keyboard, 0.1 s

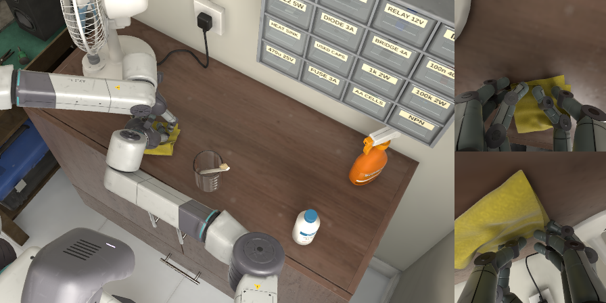R -187 1128 693, 13 69 71, -83 -31 45, 10, tips 0 -14 146, 12 13 146, -12 13 147. L -185 1131 697, 3 100 6, 93 0 -36, 66, tips 0 42 145, 12 -41 147, -12 -42 147. Camera 1950, 1 88 48, 100 -1 0

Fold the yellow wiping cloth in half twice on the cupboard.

R> s1 q1 z3
